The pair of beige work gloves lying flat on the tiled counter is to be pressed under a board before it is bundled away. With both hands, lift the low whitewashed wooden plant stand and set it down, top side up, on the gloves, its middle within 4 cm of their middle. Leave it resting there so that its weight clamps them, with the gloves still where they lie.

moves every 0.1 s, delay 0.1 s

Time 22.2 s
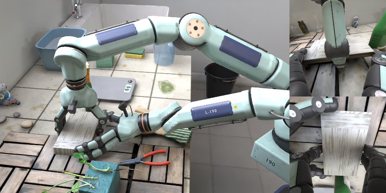C535 R448662434500600500401500513105t500449677i515576680m485576680e533587460 L454663431405531511513506599152t500605668i515400672m485394668e600612398

Le495501488
R503496498 L501496498
R506490498 L503491497
R511483497 L508484497
R518477497 L515478497
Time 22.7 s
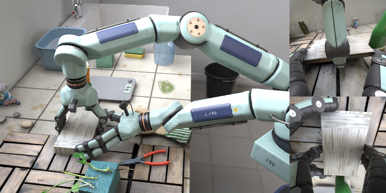C535 R449660433500600500401500513105t500448677i515576680m485576680e534586460 L455661431405531511514506599152t500605668i515400672m485394669e599610393

R526475496500501500500 L523476496500500499500e509457486
R534477497501504500500 L530478496500502499500e511453477
R537480498501506499500 L533482496500505499500
R535486499501510498500i500489501 L530487496501510499500
R530490500501515498500 L525491496501514498500
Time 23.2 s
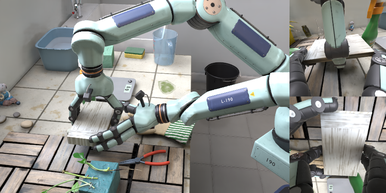C535 R465649432500600501402500521105t500448677i515575680m485575680e546569466 L471650430407531518521506598152t500605668i515400672m485394669e604585378

R526494499501518498500 L521495496501517498500i500502501
R523495500501518498500 L518496497502518499500
R522497501501518498500i500490502 L516498499502518499500
R521498502501519498500e513490507 L515499500502518498500
R521498503501519498500 L515499501502519498500
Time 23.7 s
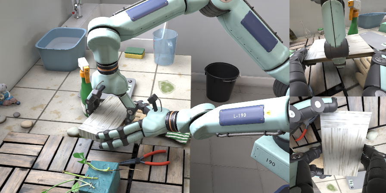C535 R475647433503600502412502547105t500448677i515575679m485575680e552563468 L480648429416533543547503588152t500605668i515400672m485394669e603584355

R521498504501519498500 L514499502502519499500
R521499504501519499500 L514500503502518499500
R522499505501518499500 L515500504502518499500
R522499505501518498500 L514500505502518499500
R521499505501519498500 L513500505502518498500
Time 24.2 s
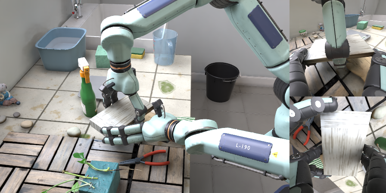C535 R485647436506600503431502572105t500448677i515575679m485575680e559558471 L489648430435534568572500569152t500605668i515401672m485395669e600599330

R520499505501519498500 L513500506502518498500t500492505i500501500m500506503
R521500506501519498500 L513500507502518499500
R521500506501519498500 L513501507502518499500
R520501506502518498500 L512502508502518499500
R519500506502518498500 L511502509502518499500
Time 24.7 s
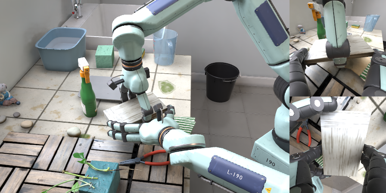C535 R495648440509600502458502591105t500448677i515575680m485575680e566553472 L497649433461533586591496542152t500606668i515401672m485395669e598617324

R519501506501519498500t500509499m500486502 L511502509502518498500
R519501507501519499500 L511503510502518498500
R519502507501518499500 L511504510501517499500
R519505507501516498500 L513506511501515499500
R520508507501513498500 L514509512501512499500
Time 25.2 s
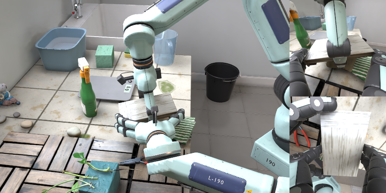C535 R504649443512599501488501599104t500447677i515574680m485574680e572549474 L503650437491531595599493512152t500606668i515401672m485395669e593626337

R518510506501508499500 L514512511501508499500
R515511504 L512512509
R509508502 L507509506
Lt500491505i500499500m500504502
hold
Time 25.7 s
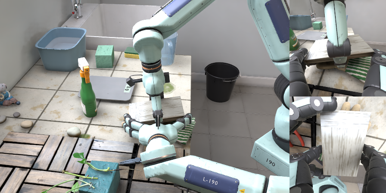C535 R510654446513599500498500600104t500447677i515574680m485574680e576547474 L509655440501530595600492502152t500606668i515401672m485395669e592630342

L500500503
hold
R502500499 L500501503
R502502498 L500503503
R502504498 L499505502
R501505498 L499506502
R501505499 L499506503
